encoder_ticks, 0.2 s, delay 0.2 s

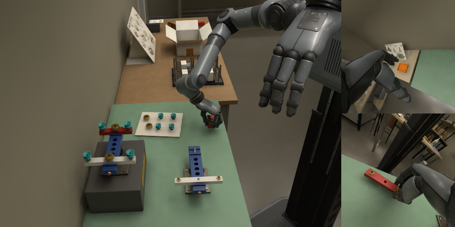R joints -4 73 -29 113 97 -79 -112, 290 -338 40, 0 1 -100, -69 73 1, 16, tips 16 28 123, 25 60 125, 6 61 124, -13 40 60. L joints 112 79 -77 90 -93 90 -129, 574 217 589, 0 1 -100, -95 -31 0, 96, tips 17 13 122, 29 -106 123, 6 -107 125, -18 -107 121. Torso joints 815. Base. Camera 982 519 875, -40 -71 -58, -85 52 -4
2003,2883,1713,3335,3150,1145,768,16,16,28,123,25,60,125,6,61,124,-13,40,60,3321,2948,1176,3067,985,3075,583,96,17,13,122,29,-106,123,6,-107,125,-18,-107,121,815,0,0,2048

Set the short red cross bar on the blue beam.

1999,2922,1817,3384,3248,1267,1067,1,21,59,111,24,43,118,6,47,117,-13,41,58,3322,2946,1176,3064,985,3076,582,96,17,13,122,29,-106,123,6,-107,125,-18,-107,121,814,0,0,2048
